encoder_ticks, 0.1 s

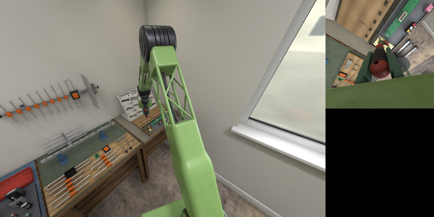R joints -7 37 104 0 39 13, 829 92 156, 0 0 -100, -10 -100 0, 32. Torso joints 615. Base. Camera 25 170 760, 79 -23 -56, -28 -96 0
1970,2466,3236,2047,2490,2191,32,615,0,0,2048

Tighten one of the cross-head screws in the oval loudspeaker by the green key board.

1970,2468,3237,2047,2486,2339,1,615,0,0,2048
